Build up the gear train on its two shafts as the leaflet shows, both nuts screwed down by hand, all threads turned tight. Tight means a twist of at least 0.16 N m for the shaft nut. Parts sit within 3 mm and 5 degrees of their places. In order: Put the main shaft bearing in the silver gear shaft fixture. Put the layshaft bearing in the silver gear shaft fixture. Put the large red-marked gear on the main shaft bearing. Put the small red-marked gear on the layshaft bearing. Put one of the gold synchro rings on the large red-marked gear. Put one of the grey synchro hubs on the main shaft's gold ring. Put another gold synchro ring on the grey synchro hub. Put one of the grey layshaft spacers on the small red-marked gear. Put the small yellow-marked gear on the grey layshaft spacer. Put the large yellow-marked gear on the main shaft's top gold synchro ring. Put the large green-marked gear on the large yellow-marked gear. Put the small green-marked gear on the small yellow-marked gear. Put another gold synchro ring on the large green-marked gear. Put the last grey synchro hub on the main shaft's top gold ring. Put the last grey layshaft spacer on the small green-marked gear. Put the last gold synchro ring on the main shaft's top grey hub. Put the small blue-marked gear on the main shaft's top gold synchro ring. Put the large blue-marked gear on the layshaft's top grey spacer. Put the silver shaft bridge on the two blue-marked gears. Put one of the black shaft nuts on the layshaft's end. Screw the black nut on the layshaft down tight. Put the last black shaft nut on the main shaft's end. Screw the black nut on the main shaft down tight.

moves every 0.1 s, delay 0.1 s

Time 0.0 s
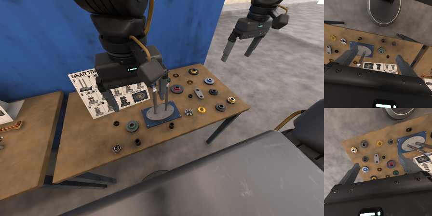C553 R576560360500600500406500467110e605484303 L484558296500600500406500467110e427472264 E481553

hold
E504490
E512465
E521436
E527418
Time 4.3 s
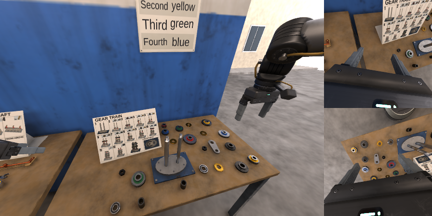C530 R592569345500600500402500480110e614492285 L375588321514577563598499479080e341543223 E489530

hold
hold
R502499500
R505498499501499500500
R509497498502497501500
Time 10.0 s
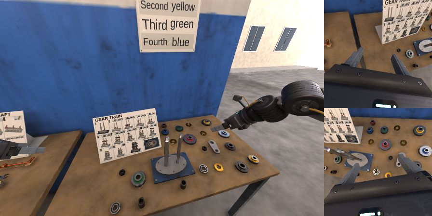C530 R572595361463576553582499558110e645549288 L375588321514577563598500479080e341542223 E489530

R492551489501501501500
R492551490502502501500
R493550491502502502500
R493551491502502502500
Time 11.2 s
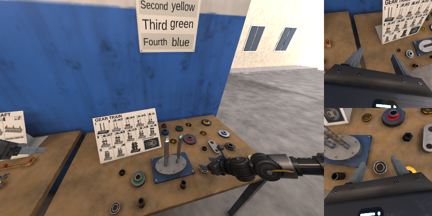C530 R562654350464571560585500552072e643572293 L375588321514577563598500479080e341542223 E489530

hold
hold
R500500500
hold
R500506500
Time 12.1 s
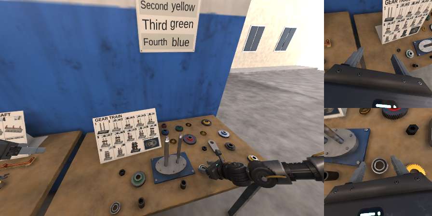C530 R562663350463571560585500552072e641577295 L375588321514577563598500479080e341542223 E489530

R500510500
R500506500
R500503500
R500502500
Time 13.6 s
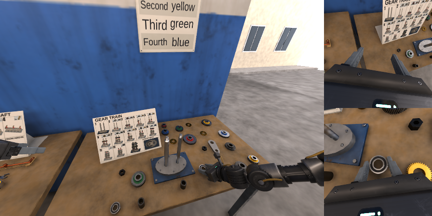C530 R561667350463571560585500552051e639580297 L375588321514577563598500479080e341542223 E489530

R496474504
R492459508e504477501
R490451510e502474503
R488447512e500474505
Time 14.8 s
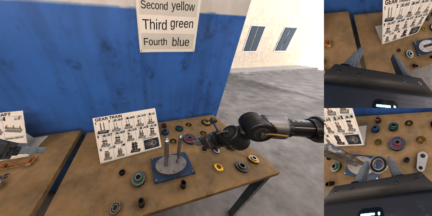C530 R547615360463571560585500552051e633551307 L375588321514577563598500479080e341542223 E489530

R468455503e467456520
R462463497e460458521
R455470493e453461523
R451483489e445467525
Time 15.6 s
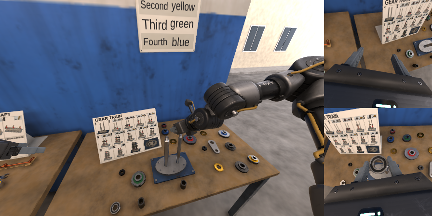C530 R514594356464571560585500552051e595522325 L375588321514577563598500479080e341542223 E489530

R477510493
R488505496
hold
hold
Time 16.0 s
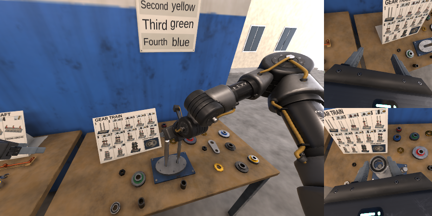C530 R503598353463571560585500552051e581521329 L375588321514577563598500479080e341542223 E489530

hold
hold
R501503500
R502507500
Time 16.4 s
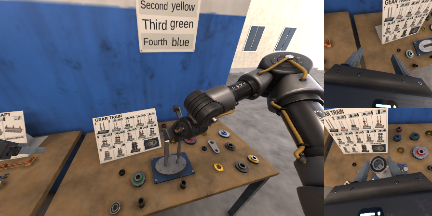C530 R503598353463571560585500552051e580521329 L375588321514577563598500479080e341542223 E489530

R502509501
R501510501
R500511500
R500513499
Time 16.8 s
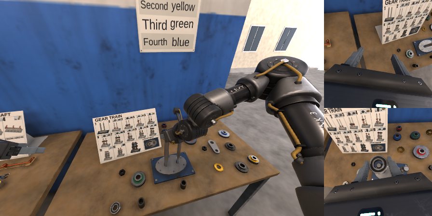C530 R504601353463571560585500552051e581524330 L375588321514577563598500479080e341542223 E489530

R500513499
R501515499
R501520500
R500527501
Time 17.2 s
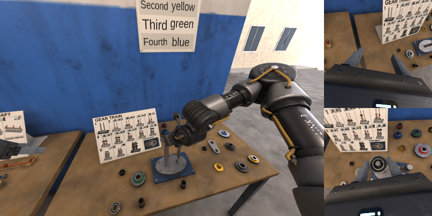C530 R504607353463571560585500552051e580528333 L375588321514577563598500479080e341542223 E489530

R499537500e496531510
R499545500e497538510
R499549500
R499549499
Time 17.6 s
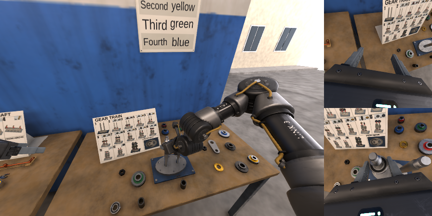C530 R504622353464571560586500552051e578541337 L375588321514577563598500479080e341542223 E489530

R500549498
R501549498
R501545498e517547495
R500539498
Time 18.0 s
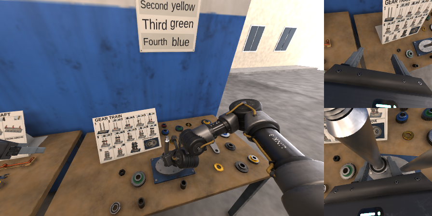C530 R504643353464571561586499552051e581563338 L375588321514577563598500479080e341542223 E489530

R500531498 L500500499
R500525499
R500517499
R500510499
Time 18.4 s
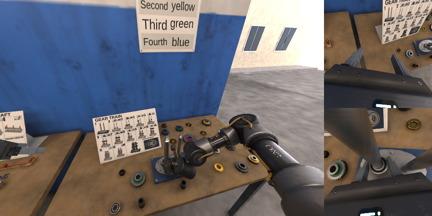C530 R504657353464571561586499552051e585577336 L375588321514577563598500479080e341542223 E489530

R500504499
hold
hold
R500500500500500500500
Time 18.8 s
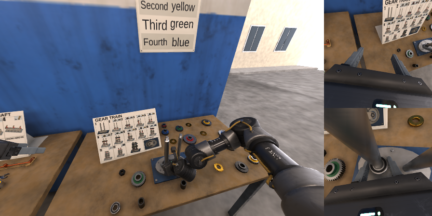C530 R504660353463570561586500552051e586580335 L375588321514577563598500479080e341542223 E489530

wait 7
R500500500500500500514
hold
hold
hold
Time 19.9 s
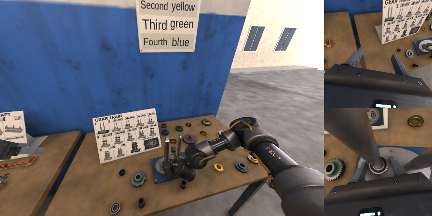C530 R504660353463570561586500552065e586580335 L375588321514577563598500479080e341542223 E489530

hold
R502497492500498500500
R506493479499495500500
R502489465500490500500
R492485456500486500500
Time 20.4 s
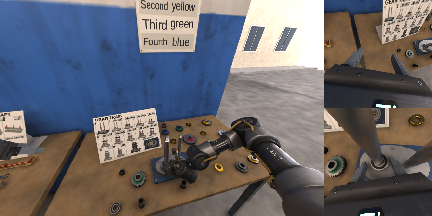C530 R505658349461571559584500555065e589579334 L375588321514577563598500479080e341542223 E489530

R479486455500483500500
R467488460500481500500e479498506
R458492466500480500500e469497509
R456494472500481500500
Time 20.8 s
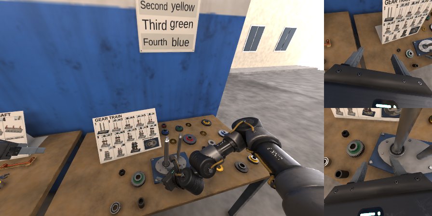C530 R497653331449571549569500573065e586579335 L375588321514577563598500479080e341542223 E489530

R455496475500481500500
R455498476499480500500
R455501476499480500500
R455503476500480500500e466503502
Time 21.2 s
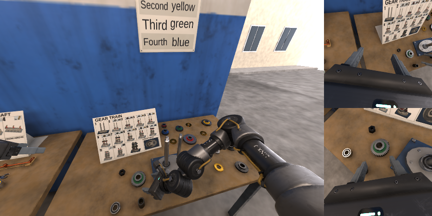C530 R479651320438571533546499589065e572579338 L375588321514577563598500479080e341542223 E489530

R454505476500480500500e463504500
R452506477500481501500e462504499
R453507477500482501500
R455508478500483500500
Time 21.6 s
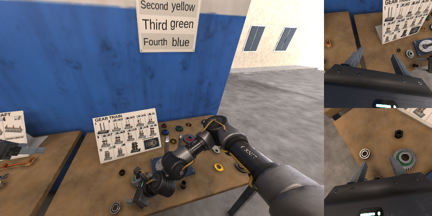C530 R459653310431571514519500598065e556580338 L375588321514577563598500479080e341542223 E489530

R463508481499487500500
R472507486499491500500
R483504492500495500500
hold
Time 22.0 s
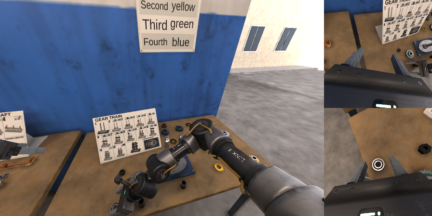C530 R443657302429571499499500600065e542583336 L375588321514577563598500479080e341542223 E489530

hold
hold
hold
R501511500
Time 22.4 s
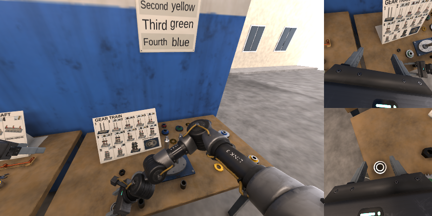C530 R441657302429571499498500600065e540583335 L375588321514577563598500479080e341542223 E489530

R502521500
R502523500
R501518500
R501512500
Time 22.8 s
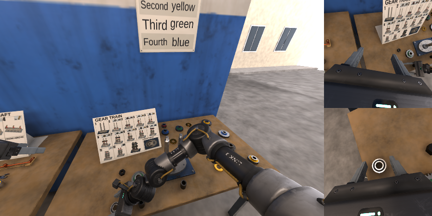C530 R442663302430571499498500600065e541588334 L375588321514577563598500479080e341542223 E489530

R501508500
R500505500
R500503499
hold
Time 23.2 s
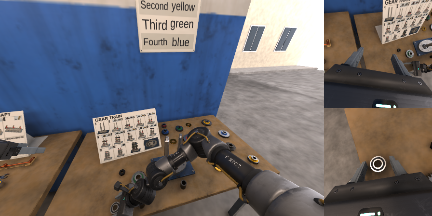C530 R442667302430571499498500600065e542592333 L375588321514577563598500479080e341542223 E489530

hold
R500500500500500500460
hold
hold
hold
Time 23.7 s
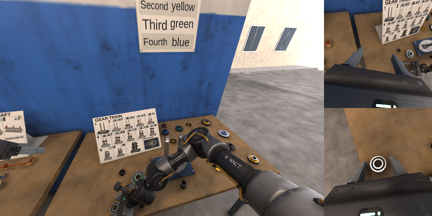C530 R442668301429571499498500600061e542592333 L375588321514577563598500479080e341542223 E489530

hold
hold
hold
hold
R508488505e507487506
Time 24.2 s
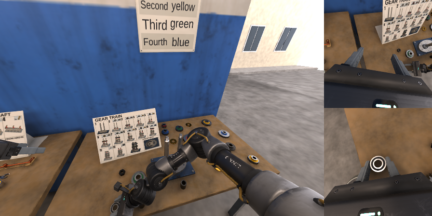C530 R442668301429571499498500600043e541592333 L375588321514577563598500479080e341542223 E489530

R517476511e517476511
R524466518e526467514
R528461521e532464513
R530459522e534460511
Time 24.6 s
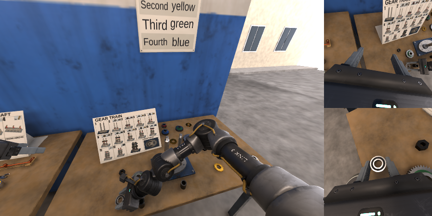C530 R450657307429571499498500600043e548584336 L375588321514577563598500479080e341542223 E489530

R530457522e535458508
R529458521e536459505
R530457521e538460502
R530459520e538463498
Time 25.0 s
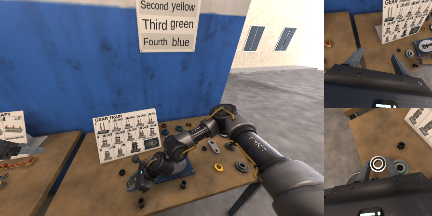C530 R462640316429571499498500600043e563567340 L375588321514577563598500479080e341542223 E489530

R531459520e539462494
R531458520e539463491
R532457521e542465488
R531457520e539466485
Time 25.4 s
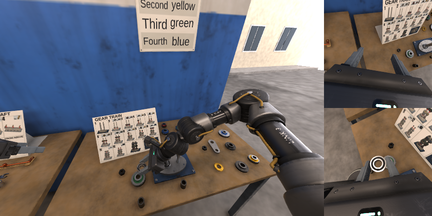C530 R475621324429571499498500600043e579551338 L375588321514577563598500479080e341542223 E489530

R532459518e539469482
R533460519
R534462521
R537467524
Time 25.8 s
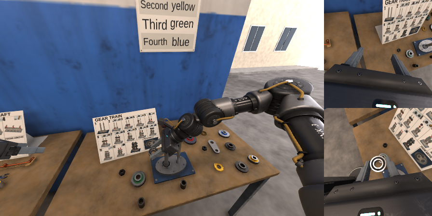C530 R489605332429571499498500600043e596538331 L375588321514577563598500479080e341542223 E489530

R540474526
R543484529e534497479
R544493532e530501481
R542500533e524505485
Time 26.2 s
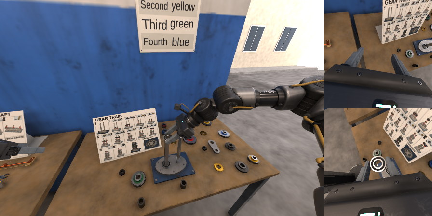C530 R506596343429571499498500600043e611534322 L375588321514577563598500479080e341542223 E489530

R538504530e518507489
R529507524500500500500e512506493
R520507517
R510504508
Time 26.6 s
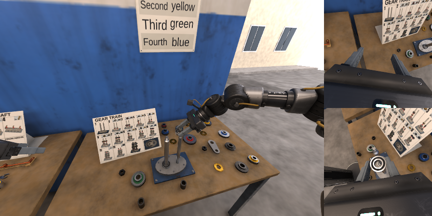C530 R520597354429570498498500600043e619537317 L375588321514577563598500479080e341542223 E489530

hold
hold
hold
hold
R499501500
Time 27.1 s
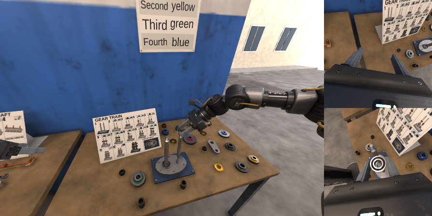C530 R522598356429571498498500600043e620538316 L375588321514577563598500479080e341542223 E489530

R498503500
R498505500
R499505500
R500507500
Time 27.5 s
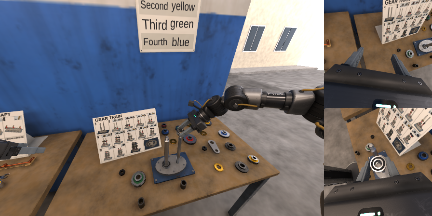C530 R521600356429571498498500600043e620538317 L375588321514577563598500479080e341542223 E489530

R501510499
R501512499
R500512499
R500513500
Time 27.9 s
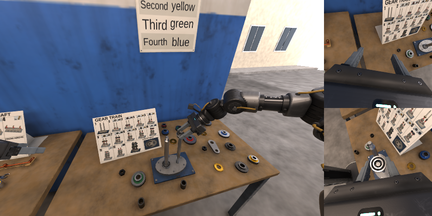C530 R521604356429571498498500600043e620540317 L375588321514577563598500479080e341542223 E489530

R500515500
R500520500
R499528501
R499537501
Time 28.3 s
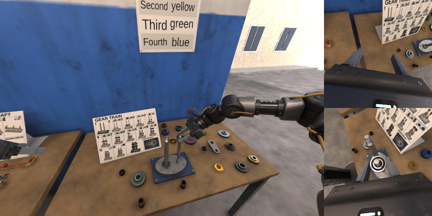C530 R521612356429571498498500600043e619544319 L375588321514577563598500479080e341542223 E489530

R499544501e494520508
R499548501e491523509
R500550500e493524508
R500550501
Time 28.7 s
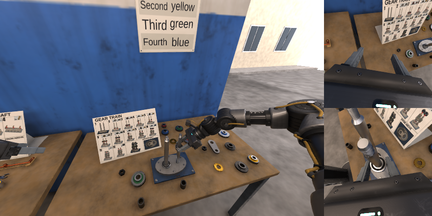C530 R521630356429571498497500600043e617552322 L375588321514577563598500479080e341542223 E489530

R501549501
R501545501
R501540500
R500533500
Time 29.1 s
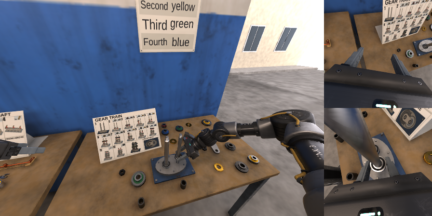C530 R522650356429571498497500600043e614564325 L375588321514577563598500479080e341542223 E489530

R500526500
R500517500
R500510500
R500505500
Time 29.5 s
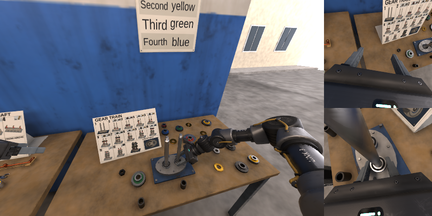C530 R521660356429571498498500600043e611571326 L375588321514577563598500479080e341542223 E489530

hold
hold
hold
R500500501
hold
hold
hold
R500500500
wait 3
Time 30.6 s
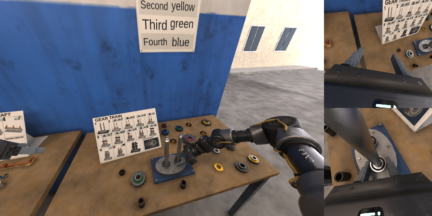C530 R521660356429571498498500600043e611572326 L375588321514577563598500479080e341542223 E489530

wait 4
R500500500500500500514
hold
hold
hold
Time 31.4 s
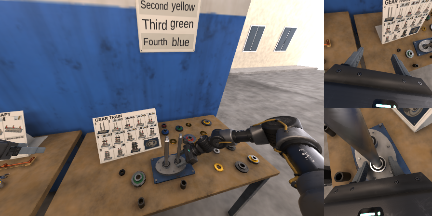C530 R521660356429571499498500600057e611572326 L375588321514577563598500479080e341542223 E489530

R501500500
R511497503500503500500
R522494507500506500500
R531490515500511500500
R534488522500515500540
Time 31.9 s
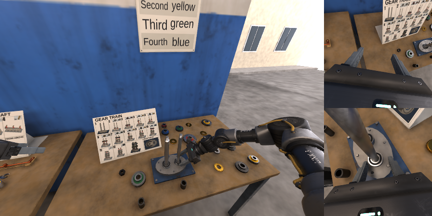C530 R527659358429571503504500600057e615571323 L375588321514577563598500479080e341542223 E489530

R533488528500518499540
R529490531500518499540
R525493533500518500535
R522495534500518500500
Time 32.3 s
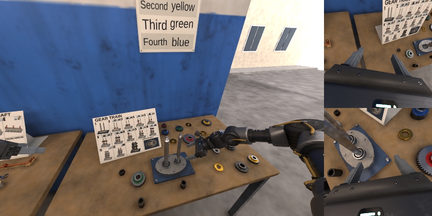C530 R541654370433571520529500596097e623569318 L375588321514577563598500479080e341542223 E489530

R520498535500518499500
R520499536500518499500e496500504
R520501536500518500500e496501503
R521502537500519500500e494503505
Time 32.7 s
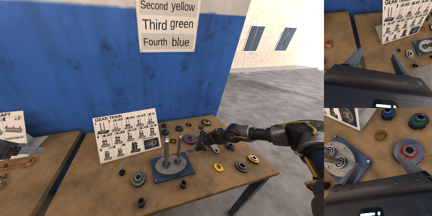C530 R549653385441572536552500585110e623569317 L375588321514577563598500479080e341542223 E489530

R520505536500517500500
R519506535500515499500
R516506530500512499500
R511505523501509500500
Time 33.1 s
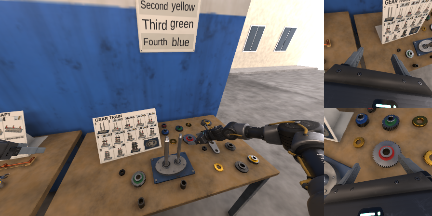C530 R557655400451572549571500571110e620571319 L375588321514577563598500479080e341542223 E489530

R507503512501505500500
hold
hold
hold
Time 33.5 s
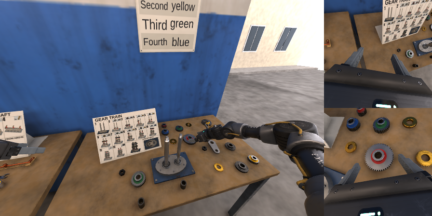C530 R560656404454572552575500566110e618573321 L375588321514577563598500479080e341542223 E489530

hold
R499508502
R498515503
R495518505
